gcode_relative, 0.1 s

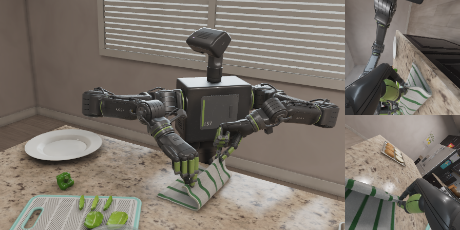R 565 -282 71, 23 10 -97, 86 44 25, 0, tips 15 42 125, 16 57 126, 7 45 63, -10 43 56, -22 42 51. L 441 -140 72, 42 -56 -72, 74 66 -8, 0, tips 12 -37 125, 16 -53 126, 7 -45 63, -10 -43 55, -22 -42 50. Camera 1371 -562 571, -90 26 -34, 26 96 3

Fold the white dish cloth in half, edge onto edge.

T1 G91 G1 X-9.9 Y-5.3 Z-5.3 A-1.0 B1.9 C-0.6 S0.0
T2 G91 G1 X-8.8 Y-4.7 Z-5.6 A0.4 B0.1 C-0.6 S0.3
